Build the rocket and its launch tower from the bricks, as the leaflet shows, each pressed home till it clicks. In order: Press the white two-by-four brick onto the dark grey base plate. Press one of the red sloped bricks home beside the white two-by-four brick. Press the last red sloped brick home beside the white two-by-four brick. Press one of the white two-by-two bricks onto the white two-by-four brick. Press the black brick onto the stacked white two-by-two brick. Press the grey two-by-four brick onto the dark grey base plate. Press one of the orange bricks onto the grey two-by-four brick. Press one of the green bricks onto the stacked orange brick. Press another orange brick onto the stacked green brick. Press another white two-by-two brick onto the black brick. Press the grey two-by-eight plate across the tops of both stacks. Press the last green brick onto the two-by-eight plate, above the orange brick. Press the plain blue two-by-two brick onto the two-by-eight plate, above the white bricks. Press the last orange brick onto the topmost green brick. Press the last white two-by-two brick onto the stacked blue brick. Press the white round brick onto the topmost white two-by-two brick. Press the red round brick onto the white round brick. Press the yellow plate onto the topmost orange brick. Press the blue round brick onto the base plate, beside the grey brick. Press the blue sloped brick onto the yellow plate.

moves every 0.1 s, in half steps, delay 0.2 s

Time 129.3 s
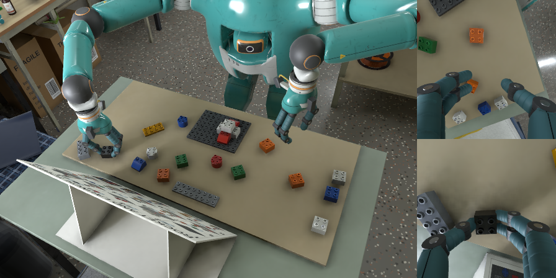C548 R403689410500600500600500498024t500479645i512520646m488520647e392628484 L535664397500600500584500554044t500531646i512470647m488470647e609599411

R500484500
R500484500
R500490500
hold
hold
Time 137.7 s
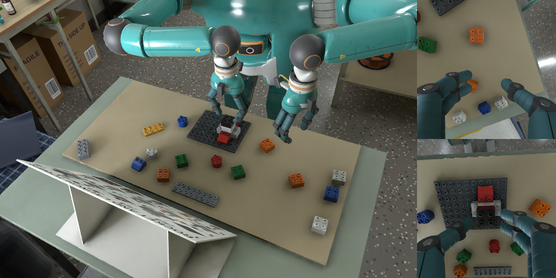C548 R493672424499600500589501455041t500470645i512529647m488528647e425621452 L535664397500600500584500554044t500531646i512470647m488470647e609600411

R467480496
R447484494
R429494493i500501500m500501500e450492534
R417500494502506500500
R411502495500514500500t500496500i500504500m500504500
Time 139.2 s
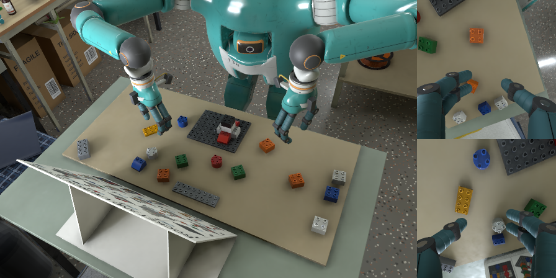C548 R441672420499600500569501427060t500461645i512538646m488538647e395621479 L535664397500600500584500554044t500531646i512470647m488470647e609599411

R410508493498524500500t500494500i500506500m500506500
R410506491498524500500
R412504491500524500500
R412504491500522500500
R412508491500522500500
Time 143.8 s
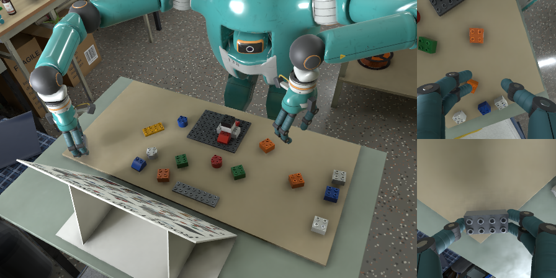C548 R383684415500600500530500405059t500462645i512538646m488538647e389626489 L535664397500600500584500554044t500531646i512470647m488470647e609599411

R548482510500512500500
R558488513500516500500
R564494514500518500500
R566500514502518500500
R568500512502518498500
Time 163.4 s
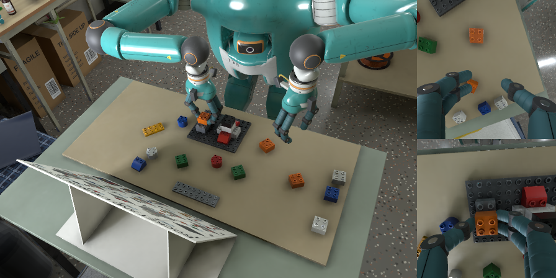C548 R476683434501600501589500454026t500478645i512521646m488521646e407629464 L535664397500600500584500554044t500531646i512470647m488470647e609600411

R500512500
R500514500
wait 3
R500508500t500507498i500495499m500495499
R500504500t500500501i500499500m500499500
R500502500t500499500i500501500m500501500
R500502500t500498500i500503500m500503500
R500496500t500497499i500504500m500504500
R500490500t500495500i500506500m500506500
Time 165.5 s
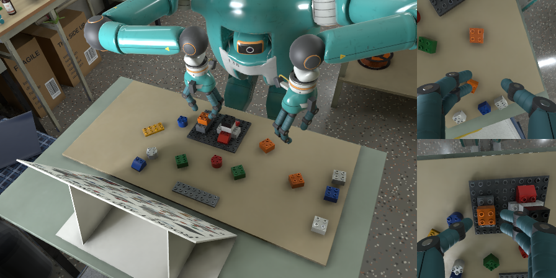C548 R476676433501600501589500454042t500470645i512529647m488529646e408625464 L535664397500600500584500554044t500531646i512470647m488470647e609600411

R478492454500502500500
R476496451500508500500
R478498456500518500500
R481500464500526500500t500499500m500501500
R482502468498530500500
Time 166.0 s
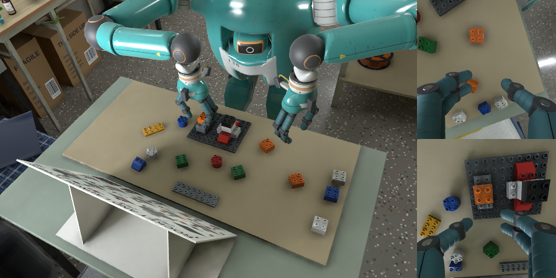C548 R471674423501600502586500449042t500470645i512529647m488529646e408625464 L535664397500600500584500554044t500531646i512470647m488470647e609600411

R482502468498532502500
R484504468500532502500
R484506470500532500500
R484508470498532500500e504496498
R486508467498532502500
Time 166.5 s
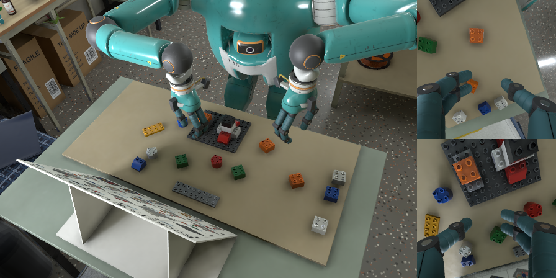C548 R466675414501600501568500427043t500469645i512529647m488530646e410625462 L535664397500600500584500554044t500531646i512470647m488470647e609600411

R488508467498530502500
R486510469500530500500
R484508470498532500500
R486508469498530500500
R489512473500526500500
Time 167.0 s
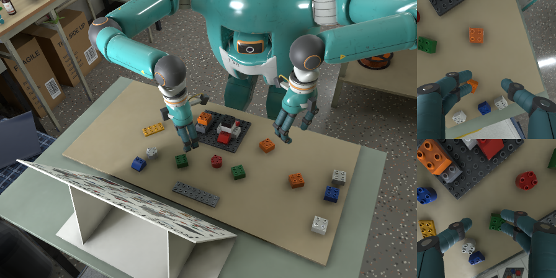C548 R462677406500600501546501411043t500469645i512529647m488530646e412625461 L535664397500600500584500554044t500531646i512470647m488470647e609599411

R491518477500524500500
R491524479
R494526483498504502500
R497516492
R500504498500500500500
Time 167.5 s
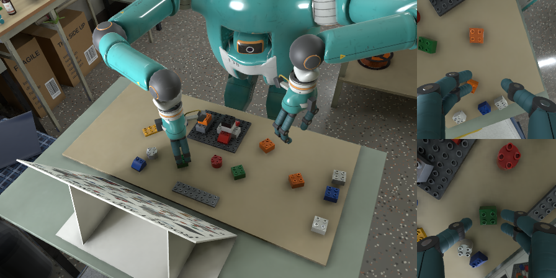C548 R459682399500600500525500403043t500469645i512529647m488530646e414627459 L535664397500600500584500554044t500531646i512470647m488470647e609599411

hold
R500500500
hold
R500504500
R500508500
R500512500t500504500i500497500m500498500
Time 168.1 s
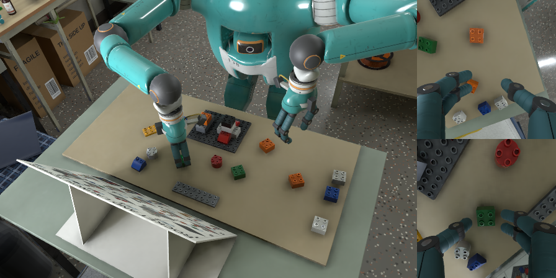C548 R459683398500600500525500403043t500469645i512529647m488530646e415628458 L535664397500600500584500554044t500531646i512470647m488470647e609599411

R500516500t500501500i500499500m500499500
R500518500t500503500i500497500m500498500
R500518500t500499500i500501500m500499500
R500514500i500501500
R500508500i500501500
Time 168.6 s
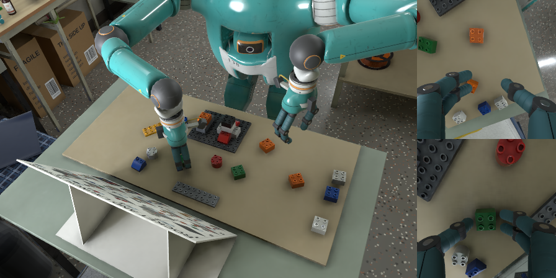C548 R459687398500600500525500403039t500472645i512528647m488528646e415630458 L535664397500600500584500554044t500531646i512470647m488470647e609599411

R500504500
hold
hold
Rt500503500i500496500m500497500
Rt500511500i500488500m500489500
Rt500511500i500488500m500489500
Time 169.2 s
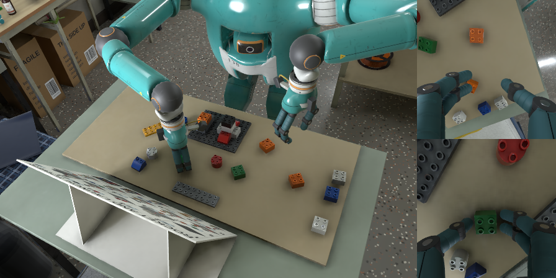C548 R459689398500600500525500403041t500471645i512528647m488528646e415631458 L535664397500600500584500554044t500531646i512470647m488470647e609599411

Rt500502500i500499500m500500501
Rt500502499i500498499m500499499
Rt500507497i500495498m500496498
Rt500510496i500492497m500493497
Rt500509497
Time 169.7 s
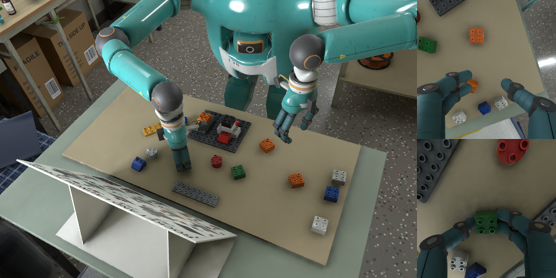C548 R459689398500600500525500403030t500476646i512523647m488523647e415631458 L535664397500600500584500554044t500531646i512470647m488470647e609599411

Rt500510497i500491497m500492498
hold
hold
R500498500
R500494500
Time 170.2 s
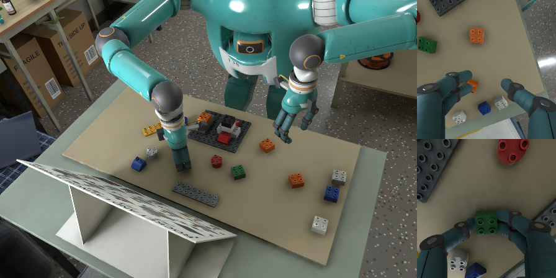C548 R459689398500600500525500403027t500477645i512521646m488522646e415631458 L535664397500600500584500554044t500531646i512470647m488470647e609599411

R500490500
R500486500
R500482500
R500482500
R500490500
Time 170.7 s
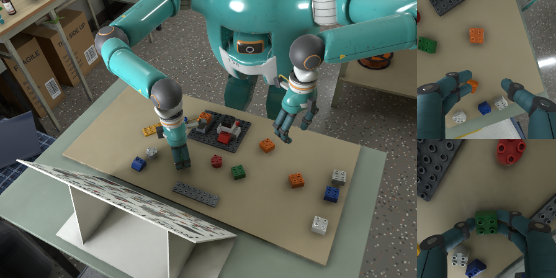C548 R459686398500600500525500403027t500477645i512521646m488522646e415630458 L535664397500600500584500554044t500531646i512470647m488470647e609599411

hold
hold
R503490508500498500500
R508478515500494500500e493482505
R511472521500484500500
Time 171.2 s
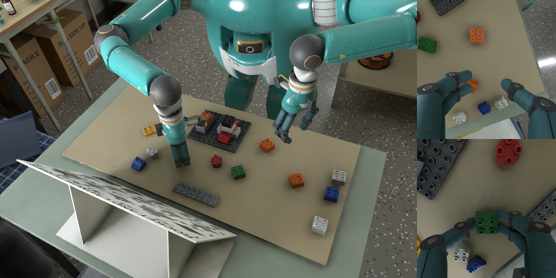C548 R459684398500600500525500403027t500477645i512521646m488522646e415629458 L535664397500600500584500554044t500531646i512470647m488470647e609599411

R513472527500474500500
R516478534500468500500
R519482540500466500500
R519484542500466500500
R519484542500466500500
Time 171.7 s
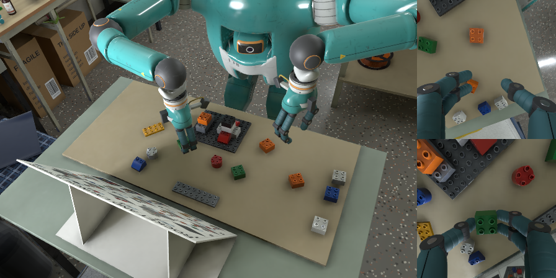C548 R462678405500600500542500409027t500477645i512521646m488522646e412625460 L535664397500600500584500554044t500531646i512470647m488470647e609599411

R519486542500466500500
R521488542500466500500
R522492544500466500500
R522496546502466500500
R522500544502466500500e495494505
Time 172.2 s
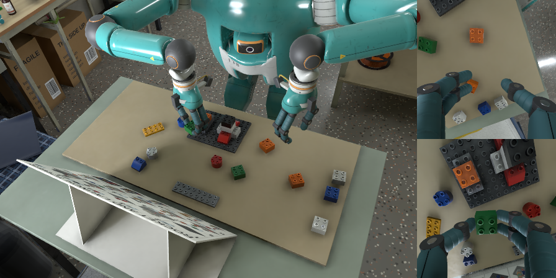C548 R468673417500600499571499430027t500477645i512521646m488522646e409624463 L535664397500600500584500554044t500531646i512470647m488470647e609599411

R521500542500468500500
R520502544500474500500
R519504542500484500500
R514510533
R508514519502498500500
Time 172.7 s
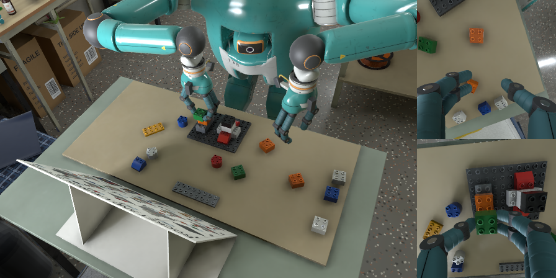C548 R474674430500600499588499453027t500477645i512521646m488522646e408623464 L535664397500600500584500554044t500531646i512470647m488470647e609599411

R503512508
hold
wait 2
R500502500
R500502498498500500500
R500504498
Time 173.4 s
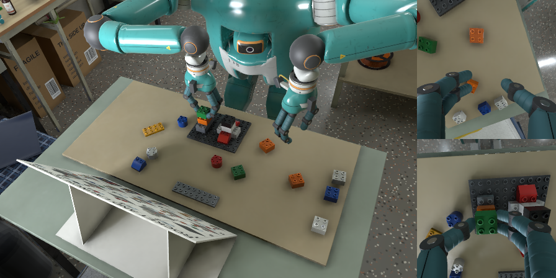C548 R476676433500600499589500454027t500477645i512521646m488522646e408625464 L535664397500600500584500554044t500531646i512470647m488470647e609599411

R500504500
hold
R500504500
hold
hold
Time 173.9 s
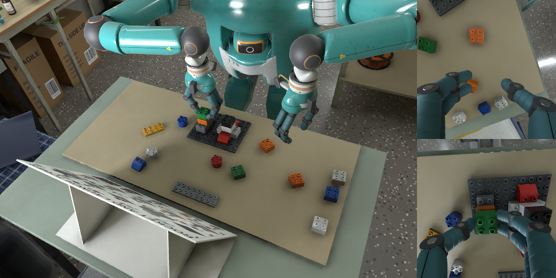C548 R476677433500600498589499454027t500477645i512521646m488522646e408625464 L535664397500600500584500554044t500531646i512470647m488470647e609599411

R500500502
hold
hold
R500502500
hold
R500502500
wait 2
R500504500t500512496i500491498m500490497
R500508500t500513496i500490498
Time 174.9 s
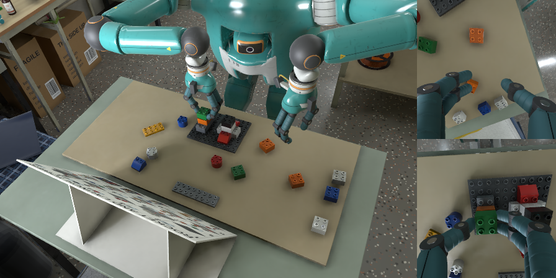C548 R476677433500600498589499454027t500477645i512521646m488521646e408625464 L535664397500600500584500554044t500531646i512470647m488470647e609599411

R500512500
R498512500i500490497m500490497
R498512500
R498512500
R500512500
R500512500
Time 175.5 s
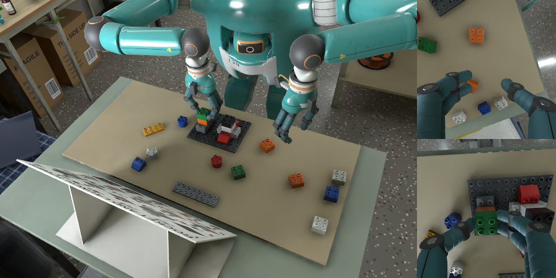C548 R476678433500600498589499454026t500478645i512521646m488521646e407626464 L535664397500600500584500554044t500531646i512470647m488470647e609599411

R498514500
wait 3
R498510502t500507498i500495499m500495499
R498506502t500499500i500499500m500499500
R498504500t500498500i500501500m500501500
R498502500t500497500i500502500m500502500
R500496500t500497500i500504500m500504500
R500488500t500496500i500506500m500505500
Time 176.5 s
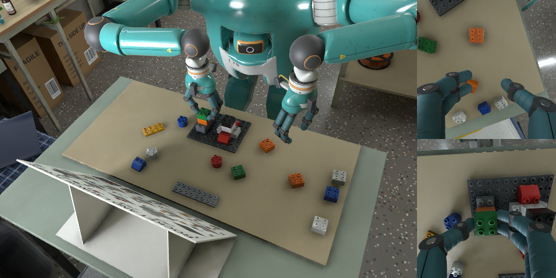C548 R476678433500600498589499454029t500476645i512522646m488522646e407626464 L535664397500600500584500554044t500531646i512470647m488470647e609599411

R500480500m500505500
R500472500t500497500
R500466500
R500466498m500501501
R500478500t500499501
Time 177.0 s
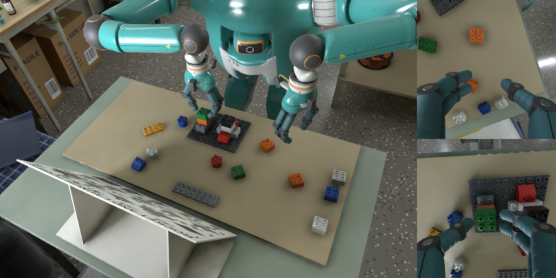C548 R475674434500600498589499454040t500471645i512528646m488528646e408624464 L535664397500600500584500554044t500531646i512470647m488470647e609599411

hold
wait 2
Ri500501501
Rt500494502i500507502m500507502
Rt500482504i500521504m500520503
Rt500464502i500531502m500535502
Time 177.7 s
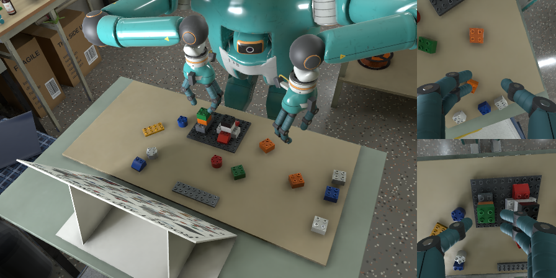C548 R475669434500600498589499454043t500469646i512529647m488529647e408621464 L535664397500600500584500554044t500531646i512470647m488470647e609599411

Rt500465499i500537498m500536498
Rt500473496i500527496m500524497
Rm500514497
Rt500493497
Rt500497499
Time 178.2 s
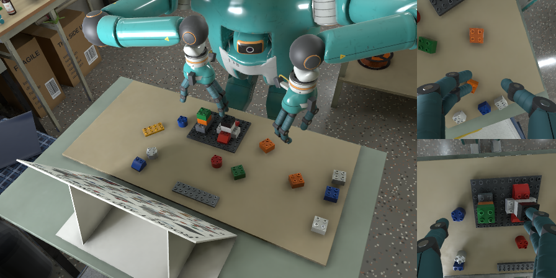C548 R475669434500600498589499454119t500431648i512568648m488567648e408621464 L535664397500600500584500554044t500531646i512470647m488470647e609599411

R500500496t500503499i500496500m500497499
R496498484t500505500m500495500 L498502502
R492496471t500509500i500492500m500492500 L495506505
R489496459500494500500t500505500i500495500m500496500 L491508505
R488496453500486500500t500507500i500492500m500493500 L489510505
